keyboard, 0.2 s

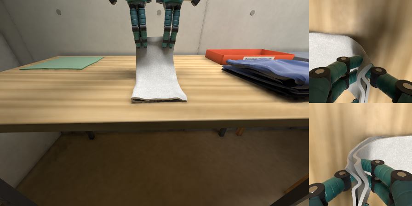R 45 35 438, -6 100 -5, 5 -5 -100, 0, tips 0 -11 146, 12 4 146, -12 4 147. L -43 33 434, 7 100 -5, -5 5 100, 0, tips 0 11 146, 12 -5 147, -12 -6 148. Base. Head 0 32. Camera 154, 0 53 85, 100 0 0

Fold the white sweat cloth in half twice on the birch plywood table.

R> d1 s8 i2 L> f1 s8 i1
